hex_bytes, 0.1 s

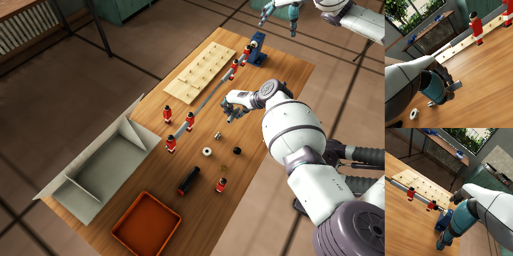R 371 556 871, 0 100 0, -82 0 57, 119, tips 21 -14 152, 30 130 154, 6 130 155. L 185 755 557, -3 100 2, 82 3 -57, 15, tips 21 -39 153, 34 -74 155, 10 -74 154. Camera 1619, 1 84 54, 100 -1 0

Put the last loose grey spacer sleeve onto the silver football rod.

8028018008008007FF0008008008008008008008008008006D785077F8008007FFFFF800800800800800800800800800
